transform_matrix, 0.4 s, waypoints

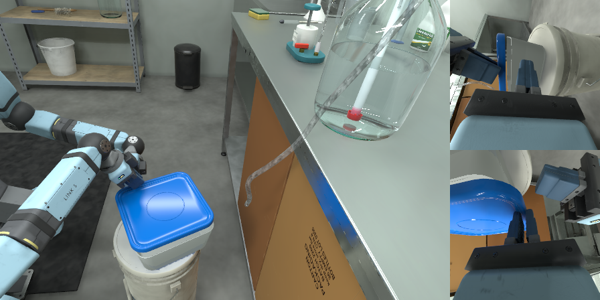R 524 138 603, 46 20 -87, -40 92 0, 8. L 494 170 546, 5 -98 -21, -1 21 -98, 0. Camera 678 -487 1199, 13 79 -60, 99 -11 8
right matrix: -0.795 -0.398 0.457 0.524 -0.345 0.917 0.199 0.138 -0.498 0.000 -0.867 0.603; gripper: 0.008
left matrix: -0.999 -0.010 0.052 0.494 -0.053 0.207 -0.977 0.170 -0.001 -0.978 -0.207 0.546; gripper: 0.000

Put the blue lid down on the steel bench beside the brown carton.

right matrix: -0.796 -0.398 0.457 0.525 -0.346 0.918 0.196 0.139 -0.497 -0.002 -0.868 0.619; gripper: 0.000
left matrix: -0.999 -0.010 0.053 0.494 -0.054 0.207 -0.977 0.170 -0.001 -0.978 -0.207 0.546
